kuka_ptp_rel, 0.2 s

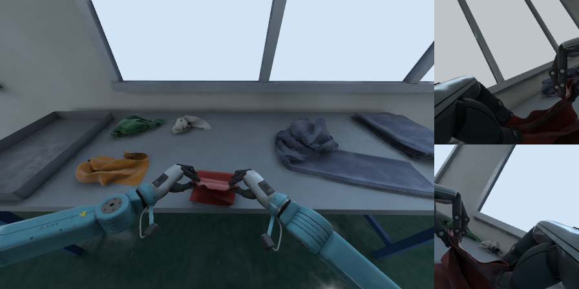R joints 17 35 -34 132 7 -32 41, 477 -52 63, 46 57 -68, 70 25 67, 0, tips 16 37 125, 21 50 126, 5 50 125. L joints 55 58 -75 127 -31 -24 105, 491 72 64, 40 -61 -68, -66 33 -68, 0, tips 16 -36 126, 22 -51 126, 3 -52 126. Torso joints 204. Base. Head 0 40. Camera 198 0 467, 77 0 -64, 0 -100 0

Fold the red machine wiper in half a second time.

R: PTP_REL {A1 -4.25, A2 -1.57, A3 0.78, A4 -0.43, A5 -4.01, A6 3.40, A7 -0.66}
L: PTP_REL {A1 -4.48, A2 -0.13, A3 1.94, A4 -0.54, A5 -7.58, A6 0.88, A7 3.74}
L: GRIP(0.0)
L: SET_middle({middle_x 0.4, middle_y 0.9, middle_z -0.5})
